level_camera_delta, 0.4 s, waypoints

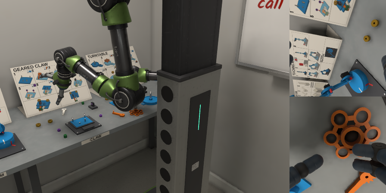R -77 661 1389, 0 100 0, 15 0 -99, 37, tips 0 -28 130, 12 27 130, -12 27 130. L -465 460 1177, -68 56 47, 46 83 -32, 126, tips 0 75 145, 12 -74 147, -12 -74 147. Base. Camera 692, 0 39 92, 100 1 0

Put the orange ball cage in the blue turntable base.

R518507480500500500501t500500500i500500500m500500500 L500500500 B500500500
